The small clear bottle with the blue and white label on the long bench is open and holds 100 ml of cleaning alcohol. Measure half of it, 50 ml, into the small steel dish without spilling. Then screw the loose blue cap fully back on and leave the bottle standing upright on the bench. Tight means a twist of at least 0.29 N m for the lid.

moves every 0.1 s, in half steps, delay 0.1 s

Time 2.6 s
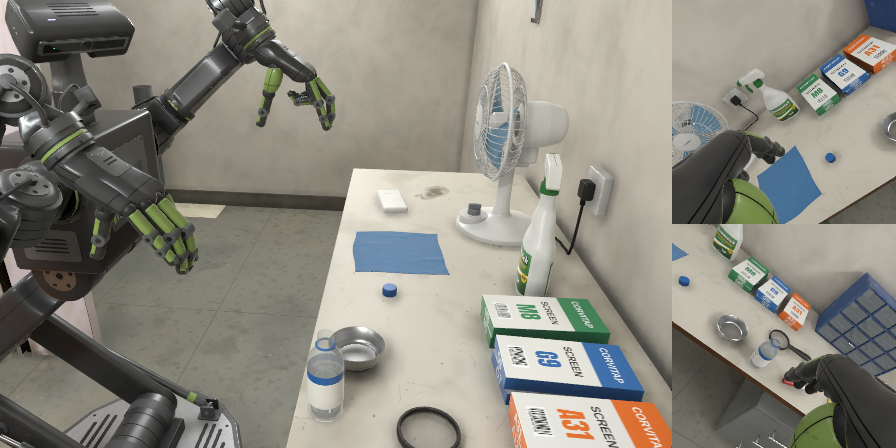C525 R442572387500600500599500489096t515488623i521606624m504606625r487607622l472604602e369566349 L482551472500600500401500510096t515512623i523394624m506394625r490460571l478462564e451523549

Lr500499495l501500495
Ll501499497
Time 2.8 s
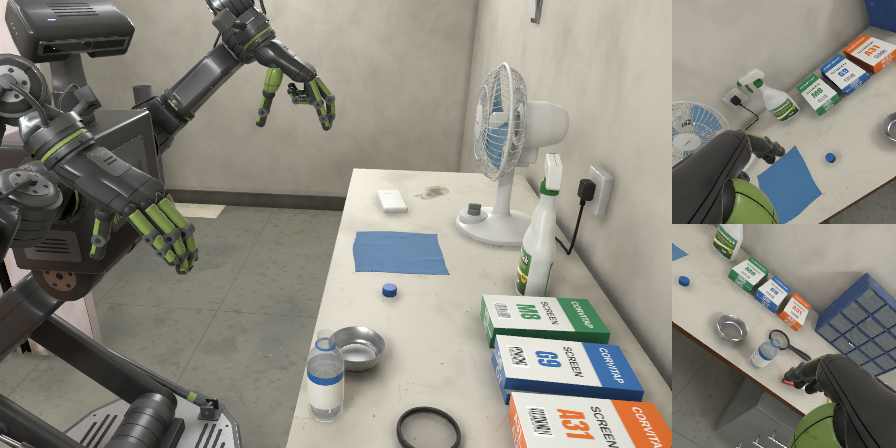C525 R442572387500600500599500489096t515488623i521606624m504606625r487607622l472604602e369566349 L482551472500600500401500510096t515512623i523394624m506394625r490460569l479462563e451523549

R503498508502498499500 Lr500500498l501500498
R508502514504494499500 Lr500500499l500499499
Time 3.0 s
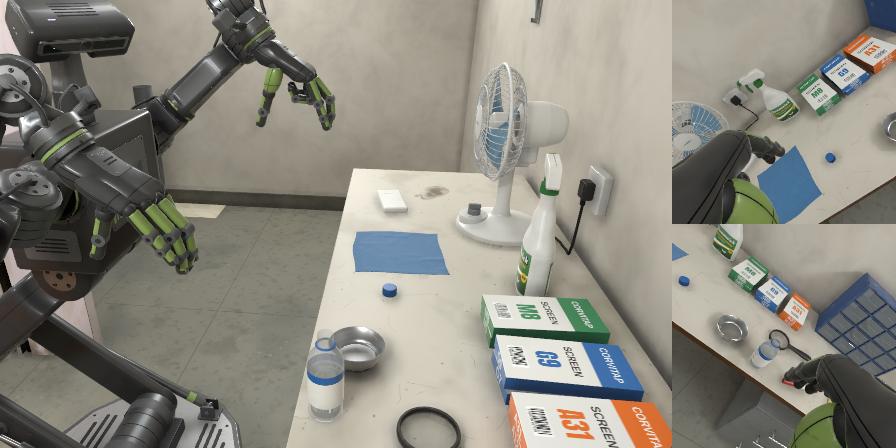C525 R442572388500600501600500491096t515488623i521606624m504606625r487607622l472604602e369566349 L482551472500600500401500510096t515512623i523394624m506394625r490460567l479462560e451523549

R511508522507492500500e504502499
R517510530510490500500 Ll500499499
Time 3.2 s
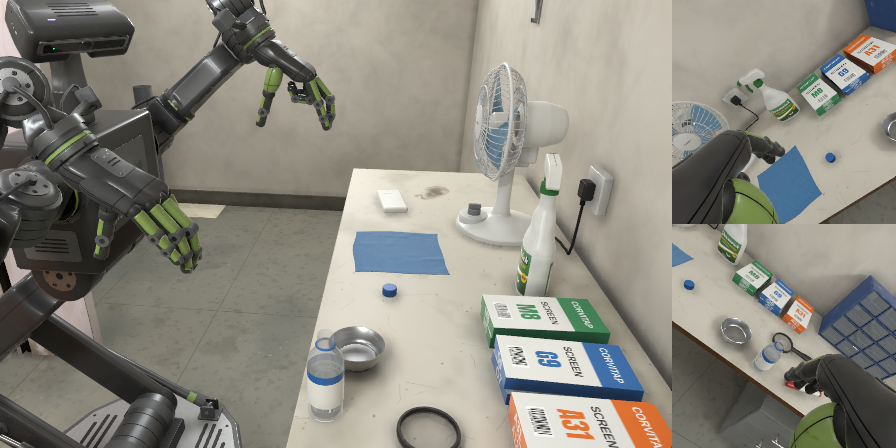C525 R444574390500600504600500494096t515488623i521606624m504606625r487607622l472604602e370567349 L482551472500600500401500510096t515512623i523394624m506394625r490460566l479461560e451522549

R520512537513486498500
R522516543518484497500
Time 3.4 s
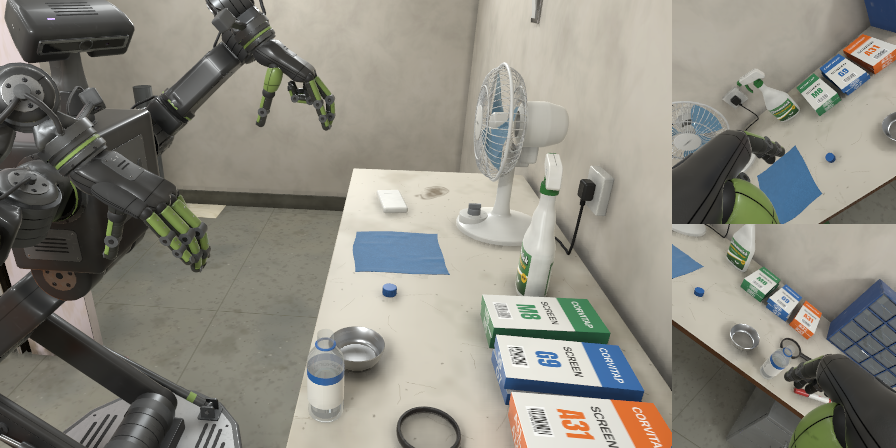C525 R445575393500600508600500498096t515488623i521606624m504606625r487607622l472604602e372568349 L482551472500600500401500510096t515512623i523394624m506394625r490460566l479461560e451522549

R523516550522482496500
R523516558525480496500
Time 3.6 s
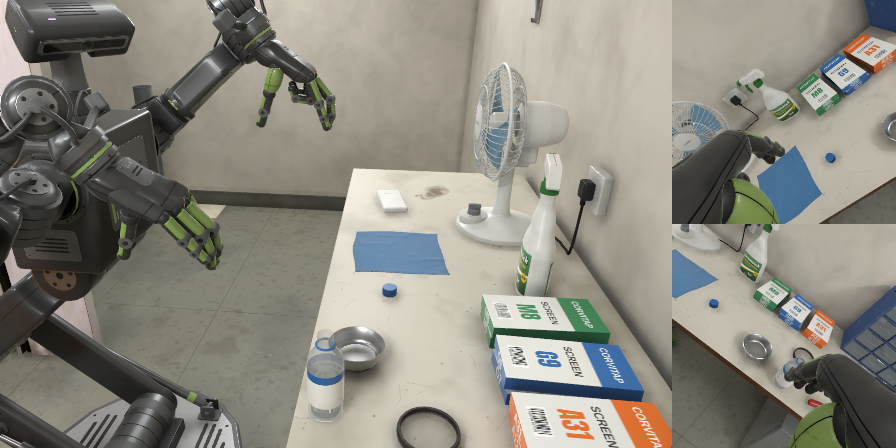C525 R448577400501598519600498507096t515488623i521606624m504606625r487607622l472604602e372568349 L482551472500600500401500510096t515512623i523394624m506394625r490460566l479461560e451522549

R524516562529482496500
R525516566535484496500
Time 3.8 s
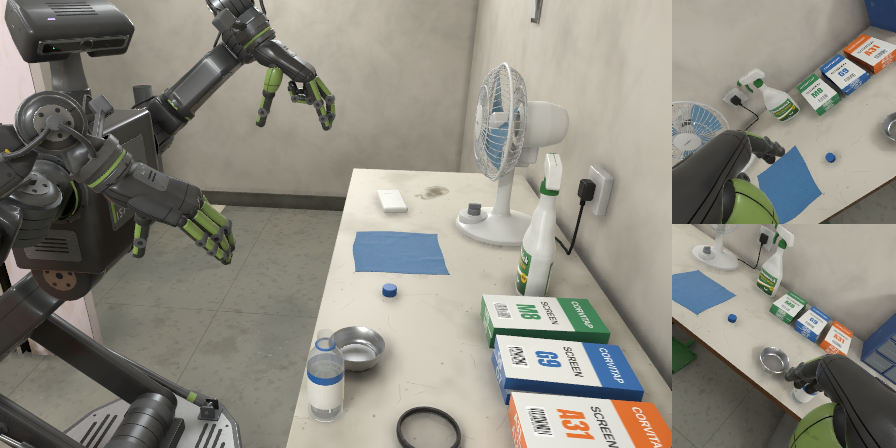C525 R451579408500595530599496513096t515488623i521606624m504606625r487607622l472604602e373569348 L482551472500600500401500510096t515512623i523394624m506394625r490460566l479461560e451522549

R522514569539484496500
R523508570542486493500
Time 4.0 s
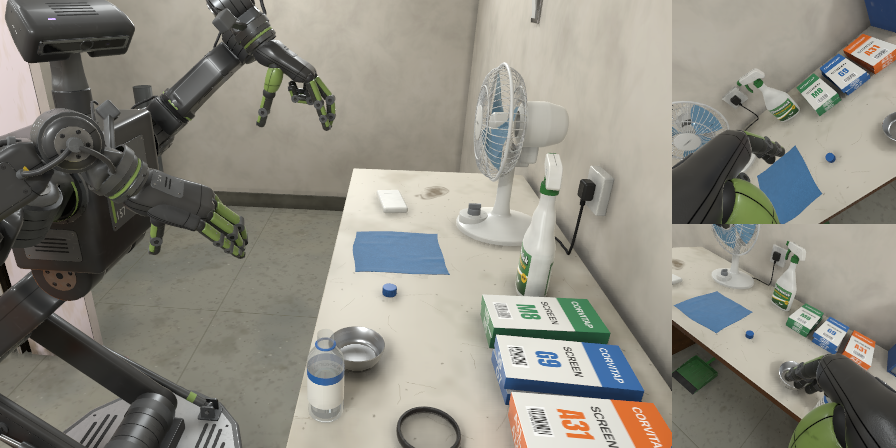C525 R453581414499592540598493518096t515488623i521606624m504606625r487607622l472604602e373569348 L482551472500600500401500510096t515512623i523394624m506394625r490460566l479461560e451522549

R522504566545492494500
R524500562548496494500
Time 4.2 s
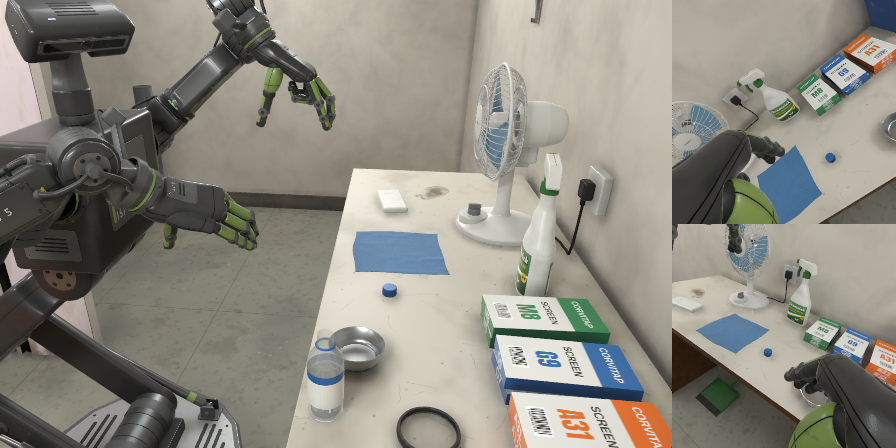C525 R455581421499584555597488520096t515488623i521606624m504606625r487607622l472604602e374569348 L482551472500600500401500510096t515512623i523394624m506394625r490460566l479461560e451522549

R525496554551500494500
R528494544554506495500
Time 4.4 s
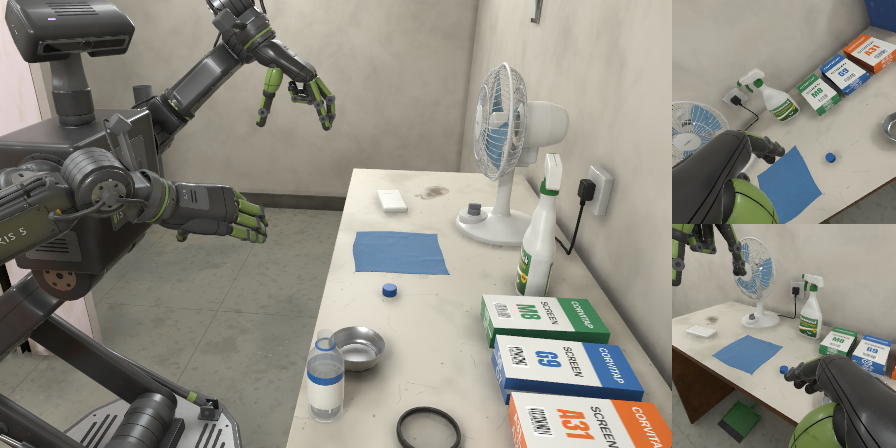C525 R459580429501568573597481516096t515488623i521606624m504606625r487607622l472604602e374570348 L482551472500600500401500510096t515512623i523394624m506394625r490460566l479461560e451522549

R534494532554514495500
R539492518552520496500
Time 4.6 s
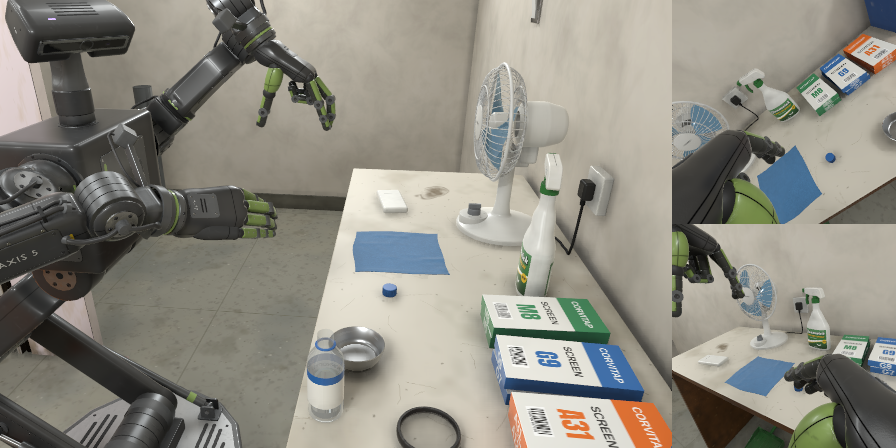C525 R462579432505556583597478509096t515488623i521606624m504606625r487607622l472604602e374570348 L482551472500600500401500510096t515512623i523394624m506394625r490460566l479461560e451522549

R541494504550526497500
R544498489548530497500
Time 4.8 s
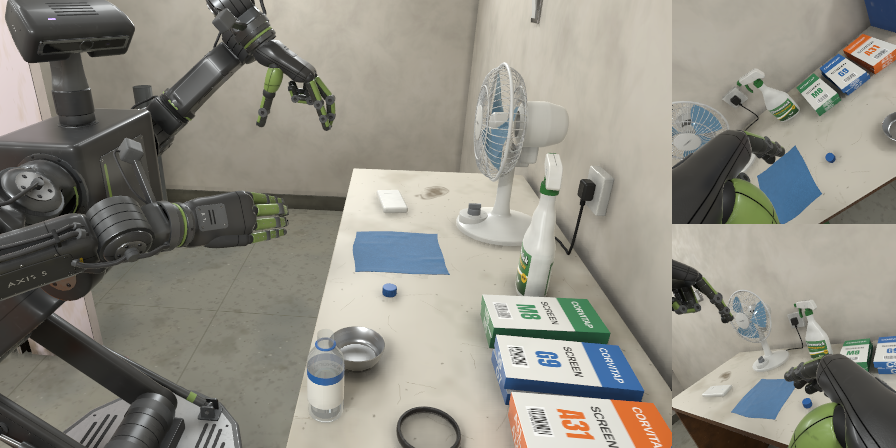C525 R467578433513539591597477496096t515488623i521606624m504606625r487607622l472604602e374571348 L482551472500600500401500510096t515512623i523394624m506394625r490460566l479461560e451522549

R546502475543536498500
R545504464538540497500
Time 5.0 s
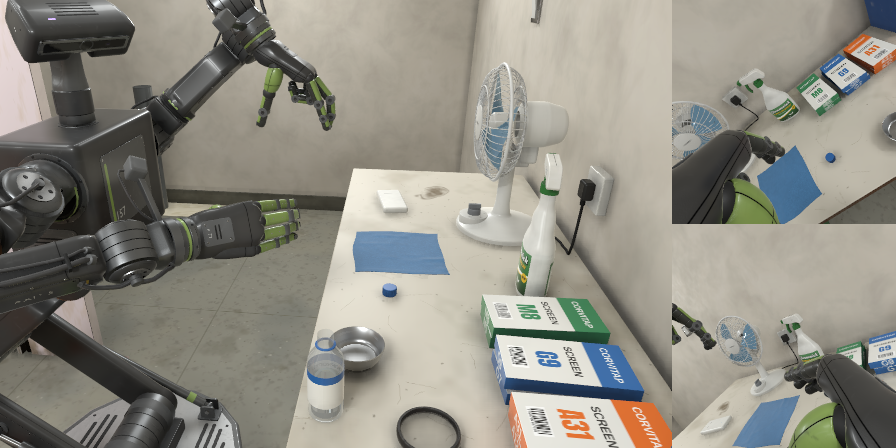C525 R473578430526524594595478479096t515488623i521606624m504606625r487607622l472604602e375572348 L482551472500600500401500510096t515512623i523394624m506394625r490460566l479461560e451522549

R541510454533544498500
R538514444529546498500
